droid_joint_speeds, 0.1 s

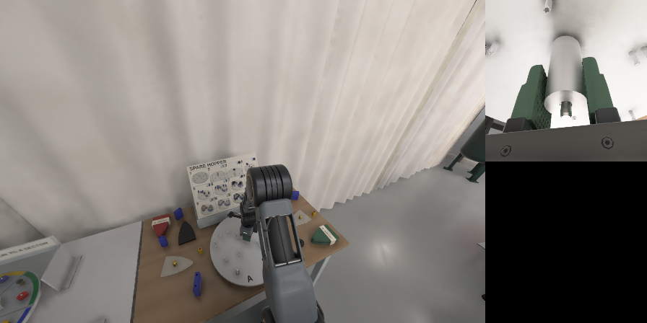R joints 11 39 115 0 25 -60, 457 -79 901, 0 0 -100, 75 -66 0, 31. Torso joints 594. Base. Camera 23 133 1643, 78 -33 -54, -39 -92 0

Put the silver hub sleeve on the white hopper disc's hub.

[0.00, 0.01, 0.00, 0.00, -0.01, 0.00, 0.53, 0.000, 0.000, 0.000, 0.00]
